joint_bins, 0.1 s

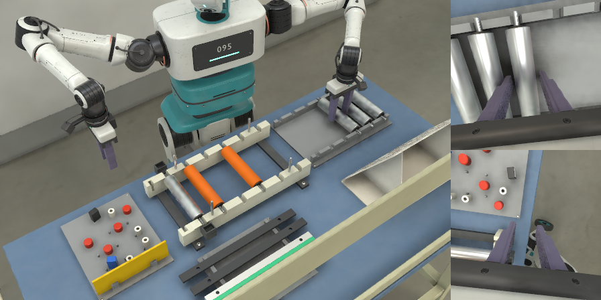R joints 44 119 -41 132 -70 81 -78, 250 -430 159, 0 0 -100, -99 -16 0, 39. L joints 102 98 -114 134 -100 82 -133, 275 385 30, 0 0 -100, 16 -99 0, 52. Torso joints 379. Base. Camera 1284 -492 1248, -62 27 -74, 42 91 -2

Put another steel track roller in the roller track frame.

128 128 128 128 128 128 128 77 128 128 128 128 128 127 128 103 128 128 128 128
